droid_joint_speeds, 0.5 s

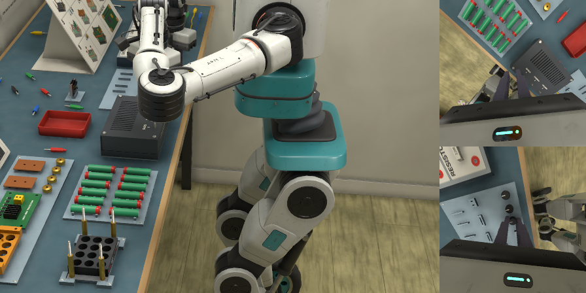R joints 73 63 -91 135 73 -84 9, 308 -229 24, 0 0 -100, -90 44 0, 20. L joints 82 44 -74 131 92 -101 -45, 324 153 139, 0 0 -100, 76 -66 0, 18. Torso joints 343. Base. Camera 178 1660 984, -1 -85 -53, -100 -1 4

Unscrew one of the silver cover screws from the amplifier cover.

[0.03, 0.00, -0.01, 0.01, 0.02, 0.00, 0.00, 0.72, -0.01, 0.00, 0.00, 0.00, -0.01, 0.00, -0.11, 0.86, 0.001, 0.000, 0.000, 0.000]
